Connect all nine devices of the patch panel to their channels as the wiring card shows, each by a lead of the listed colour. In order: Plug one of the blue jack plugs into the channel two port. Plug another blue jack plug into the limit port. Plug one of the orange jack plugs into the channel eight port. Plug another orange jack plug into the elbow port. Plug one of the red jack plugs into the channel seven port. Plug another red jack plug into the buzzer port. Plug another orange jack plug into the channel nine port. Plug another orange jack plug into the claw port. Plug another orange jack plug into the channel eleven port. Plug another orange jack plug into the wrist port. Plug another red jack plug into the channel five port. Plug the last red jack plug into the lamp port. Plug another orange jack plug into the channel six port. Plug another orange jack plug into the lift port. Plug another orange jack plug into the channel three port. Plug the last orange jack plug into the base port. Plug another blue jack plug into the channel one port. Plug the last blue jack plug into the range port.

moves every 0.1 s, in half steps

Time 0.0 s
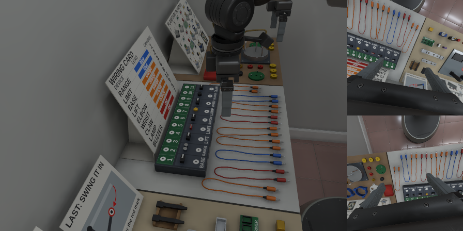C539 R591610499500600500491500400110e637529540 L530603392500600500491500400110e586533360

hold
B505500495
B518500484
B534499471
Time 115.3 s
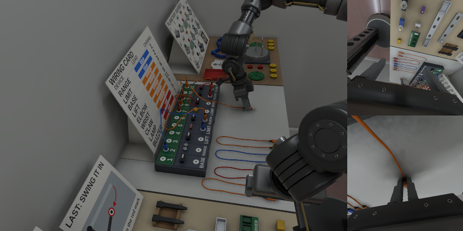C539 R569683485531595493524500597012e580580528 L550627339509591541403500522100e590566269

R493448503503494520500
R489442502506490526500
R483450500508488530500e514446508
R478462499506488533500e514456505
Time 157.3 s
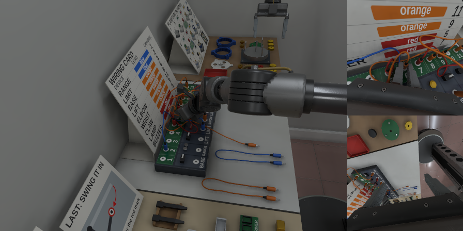C539 R594626527491591459597500478100e660565571 L495672467445567550567500574011e542590380

hold
L501510498
L500500500
L500498500
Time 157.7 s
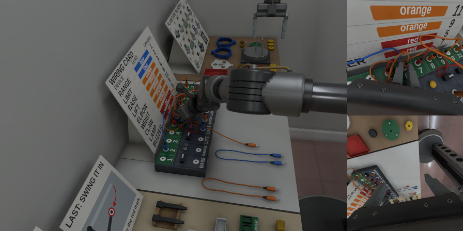C539 R593627527491591459597500478100e660565571 L495672467447569549568500574011e542589380

hold
hold
hold
L500502500
L500506500500500500514
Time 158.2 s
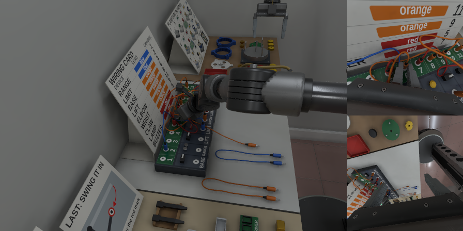C539 R593626527491591459597500478100e660565571 L495672467447569549568500574011e542589381

L500508500
hold
hold
L502496497
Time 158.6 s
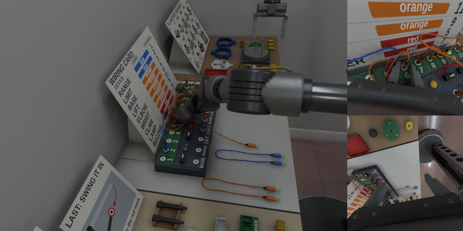C539 R593627527491591459597500478100e660565571 L495673467447569549568500574025e542590381

L512476486
L525454476
L537434465
L548424456e492426455
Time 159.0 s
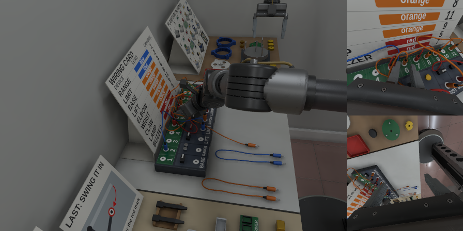C539 R593627527491591459597500478100e660565571 L500665463447569549568500574025e540582375

L557422450496498495500
L565430450490494490500
L566448459484490481500
L564468465479486475497
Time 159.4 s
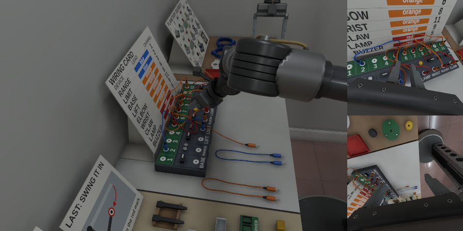C539 R593626527491591459597500478100e660565571 L513650453450575543565500576025e541566369

L562488468476484471500
L564500469476484471500e519462536
L565512467478484469500
L566522469478482469500
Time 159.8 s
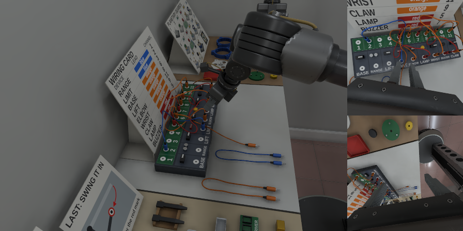C539 R593627527491591459597500478100e660565571 L526650446463589525556500583022e544559375

L566530469479482468500
L568536470480484466500
L568538470482484467500
L568540470482484467500
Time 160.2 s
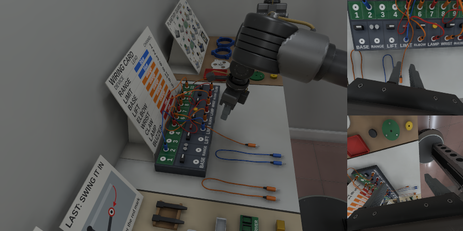C539 R593627527491591459597500478100e660565571 L540656440482598509545500589022e545562379

L568542470483484466500
L567542471485484465500
L563542473487484466500
L558538477489486470500
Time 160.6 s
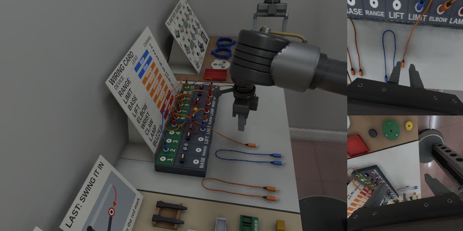C539 R593627527491591459597500478100e660565571 L554665434506600498534500594022e543570380

L547530482492490477500e496532502
L534520487494494484500e497520500
L519512491497496490500e498512499
hold
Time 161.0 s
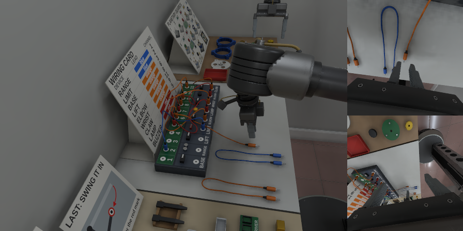C539 R593627527491591459597500478100e660565571 L561670431519598494529500596022e542575380

L501500498
hold
hold
hold
L500510500497500493500
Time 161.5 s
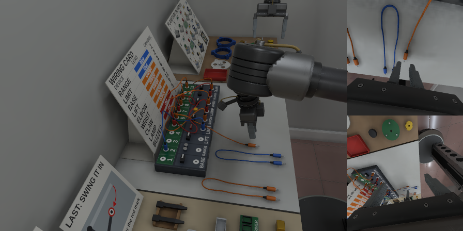C539 R593627527491591459597500478100e660565571 L562670431519598494529500596022e542575380

L499520502496500485500
L497532500493500478500
L497536500491500474500
L498536499493498475500
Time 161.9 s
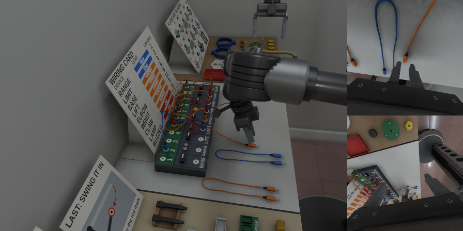C539 R593627527491591459597500478100e660565571 L561676431533594490529500596022e543582383

L500532500495498479500
L500530497496500488500
L500528500
L500518500498500499500
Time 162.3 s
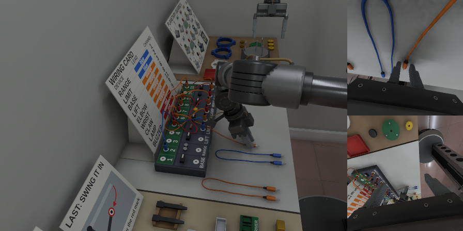C539 R593627527491591459597500478100e660565571 L561683431543589487528500596022e544588387

hold
hold
L500500500502500501478
hold
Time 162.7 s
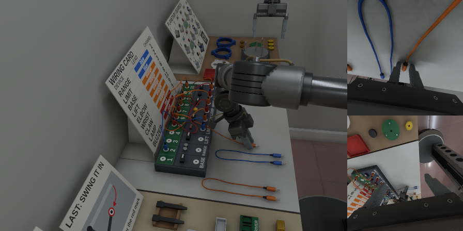C539 R593627527491591459597500478100e660565571 L561683431543589487528500596022e544589388

L501500498500500500500
hold
L500496500
L497478500503504507500
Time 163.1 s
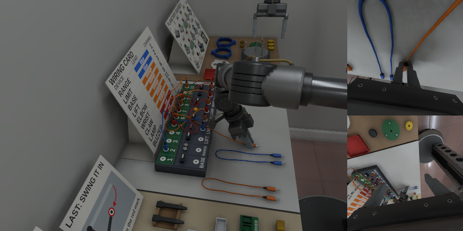C539 R593627527491591459597500478100e660565571 L561683431543590487529500596012e544589387

L496458499504508515500
L491448499507510522500
L488448499510512524500
L480456501512514528500
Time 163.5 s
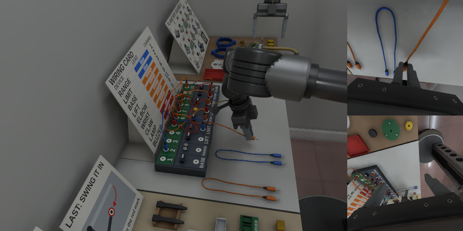C539 R593627527491591459597500478100e660565571 L559672431526596490536500593012e543579384

L474468499512514531500
L473476500514514529500
L473478500514516529500
L473478500515516530500
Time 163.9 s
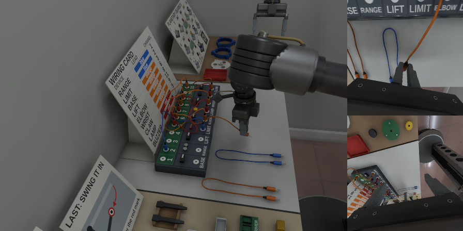C539 R593627527491591459597500478100e660565571 L553667431504600498546500589012e543571379

L473478500518514530500e501468478
L471478499518514530500
L473480500518516530500
L472482502519516528500
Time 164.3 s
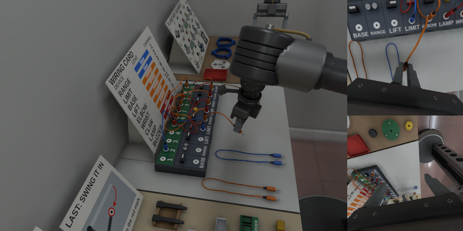C539 R593627527491591459597500478100e660565571 L547663432482598512556500583012e542565374

L473484503520516527500
L474486501520516527500
L476486503521514525500
L474488501521514525500
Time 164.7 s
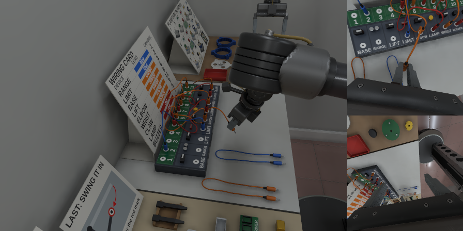C539 R593627527491591459597500478100e660565571 L542659432467590529565500576012e541564367

L475488504523516526500
L476490503524516525500
L476490503525516523500
L479492502525516523500e491558413
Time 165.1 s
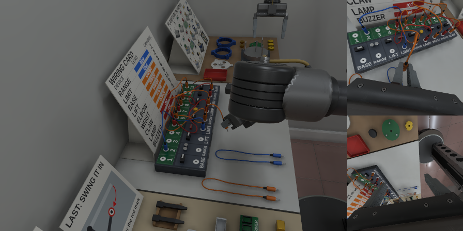C539 R593627527491591459597500478100e660565571 L537657433456576547573500568012e539571354

L480492503527516524500e496574402
L480492503528516522500
L479492505529516521500
L479492502528514520500
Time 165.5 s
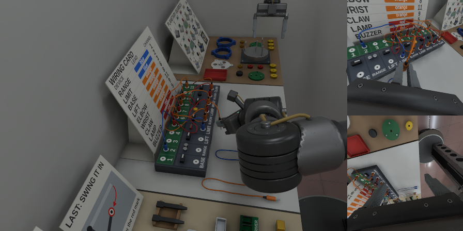C539 R593627527491591459597500478100e660565571 L532656434452559565580500560012e539589333

L478490499526512519500
L484490501521510515500
L492494501517508510500
L494496501
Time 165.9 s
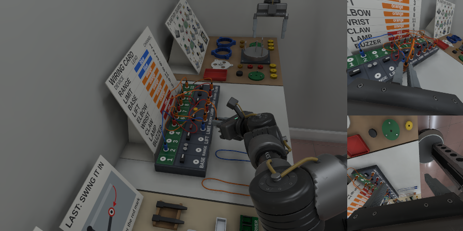C539 R593627527491591459597500478100e660565571 L530655433451545575584500555012e545605320

L497498500505502503500
hold
hold
hold
hold
